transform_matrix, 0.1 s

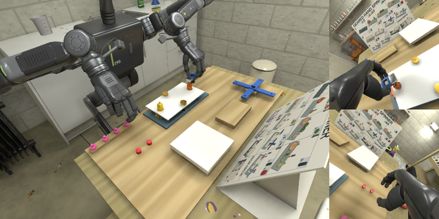R 484 -268 165, 0 0 -100, 100 -1 0, 37, tips 15 21 125, 23 73 126, 6 72 125, -10 40 66, -22 39 60. L 459 109 121, 0 1 -100, -100 -8 0, 25, tips 15 -26 124, 23 -66 125, 6 -66 125, -10 -42 56, -22 -42 51. Base. Camera 879 -467 519, -57 52 -64, 72 69 -8
right matrix: 0.008 1.000 0.000 0.484 1.000 -0.008 0.000 -0.268 0.000 0.000 -1.000 0.165; gripper: 0.037; thumb: 0.015 0.021 0.125; index: 0.023 0.073 0.126; middle: 0.006 0.072 0.125; ring: -0.010 0.040 0.066; little: -0.022 0.039 0.060
left matrix: 0.077 -0.997 0.002 0.459 -0.997 -0.077 0.006 0.109 -0.006 -0.002 -1.000 0.121; gripper: 0.025; thumb: 0.015 -0.026 0.124; index: 0.023 -0.066 0.125; middle: 0.006 -0.066 0.125; ring: -0.010 -0.042 0.056; little: -0.022 -0.042 0.051
base: 0.000 0.000 0.000

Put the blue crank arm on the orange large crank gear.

right matrix: 0.008 1.000 0.001 0.484 1.000 -0.008 0.000 -0.268 0.000 0.001 -1.000 0.165
left matrix: 0.007 -1.000 0.001 0.450 -1.000 -0.007 -0.002 0.098 0.002 -0.001 -1.000 0.116; gripper: 0.011; thumb: 0.016 -0.040 0.120; index: 0.022 -0.060 0.123; middle: 0.006 -0.058 0.122; ring: -0.010 -0.042 0.057; little: -0.022 -0.041 0.051
